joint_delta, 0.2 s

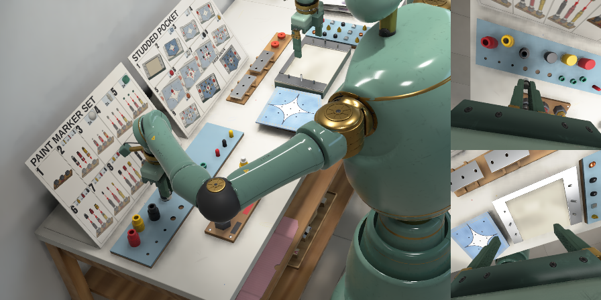R joints 103 54 -90 115 126 -110 96, 466 -242 143, 0 0 -100, 0 -100 0, 110. L joints 99 74 -89 101 122 -107 71, 478 431 123, 1 0 -100, 17 -98 0, 11. Torso joints 249. Base. Camera -441 1212 1379, 48 -54 -69, -81 -58 -11

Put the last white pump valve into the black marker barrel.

R499500500500499501500500 L567523484548563434558489 B500500500
